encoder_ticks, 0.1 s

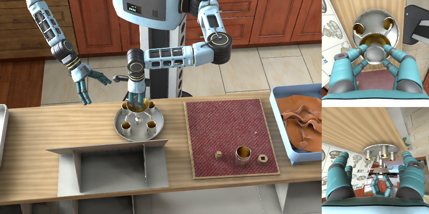R joints -66 131 41 114 140 -18 -150, 453 -79 111, 16 69 -71, -97 22 0, 112, tips 19 -66 131, 19 66 131, -19 66 131, -19 -66 131. L joints 93 37 -94 102 -88 87 -101, 465 113 154, 0 0 -100, -97 -25 0, 32, tips 19 24 131, 19 -24 131, -19 -24 131, -19 23 131. Torso joints 669. Base. Camera 1494 602 1525, -58 -22 -78, -36 93 0
1294,3542,2514,3346,3646,1841,338,112,19,-66,131,19,66,131,-19,66,131,-19,-66,131,3108,2464,978,3203,1045,3039,900,32,19,24,131,19,-24,131,-19,-24,131,-19,23,131,669,0,0,2048

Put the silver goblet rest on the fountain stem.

1294,3542,2514,3345,3646,1840,338,112,19,-66,131,19,66,131,-19,66,131,-19,-66,131,3101,2457,982,3192,1044,3045,613,17,18,12,128,21,-3,124,-17,-5,124,-17,4,125,669,0,0,2048
